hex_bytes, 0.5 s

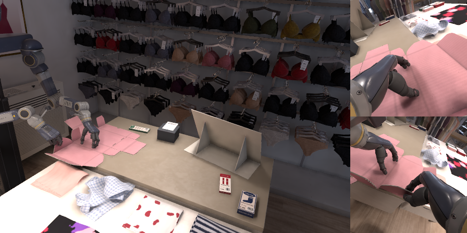R -612 770 1221, 13 95 28, 90 0 -43, 1, tips 16 36 124, 21 52 126, 8 52 125, -10 43 56, -22 42 51. L -467 801 1279, -13 93 -36, -90 4 44, 78, tips 16 0 125, 24 -93 126, 7 -93 125, -10 -40 66, -22 -39 60. Base. Camera 820, 3 41 91, 100 -7 0

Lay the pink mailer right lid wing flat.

800800800800800800BA97FC7718068168C28007F98C48068027EB8497FA7F08358008008008008008003267E87F07EF800800800800800800800800800800800800800800800
